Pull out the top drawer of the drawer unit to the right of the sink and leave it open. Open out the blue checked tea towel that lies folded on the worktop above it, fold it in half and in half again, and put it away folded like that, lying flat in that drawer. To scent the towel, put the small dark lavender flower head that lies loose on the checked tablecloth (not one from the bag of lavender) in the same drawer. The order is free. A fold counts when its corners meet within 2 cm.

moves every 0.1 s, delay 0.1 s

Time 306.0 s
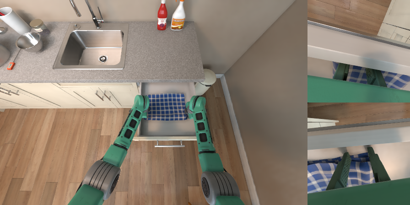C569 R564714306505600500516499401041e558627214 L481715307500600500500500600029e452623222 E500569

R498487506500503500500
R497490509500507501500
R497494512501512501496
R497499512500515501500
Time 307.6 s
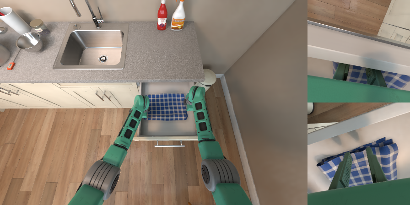C569 R561708319504600501502501400042e558622227 L481716307499600500500500600029e452623222 E500569

R498499517501485499500
R499500517501485500500
R499502515501486500500
R499506510501491500500
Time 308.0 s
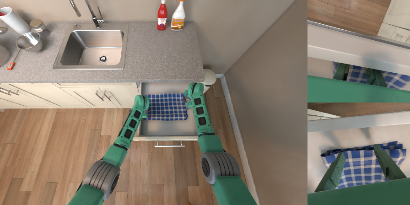C569 R560708326504600503523502403071e557618234 L481715307499600501500499600029e452623222 E500569

R499510504
R500512499
R500510499
R500508500
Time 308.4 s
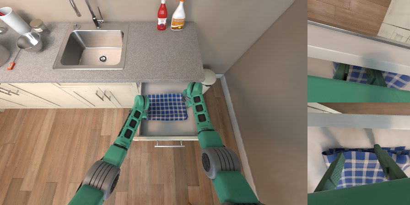C569 R560712328504600504528503404071e557617236 L481715307499600501500499600029e452623222 E500569

R500505501
R500504500
R500504499
hold
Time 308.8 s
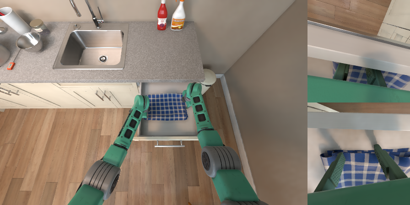C569 R560713328504600504528503404070e557617237 L481716307500600500500500600029e452623222 E500569

hold
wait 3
R500501498499500499500
R500500498498500499500
R501499498498498499500
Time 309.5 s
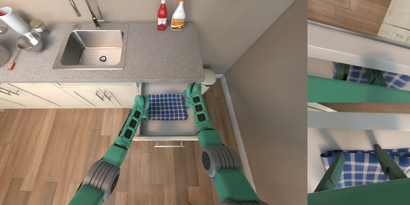C569 R560713328505600503528502404070e557616237 L481715307500600500500500600029e452623222 E500569

R502500499499497500500
R501501499501497501500
R500502500503499501500
R500503499503499501500
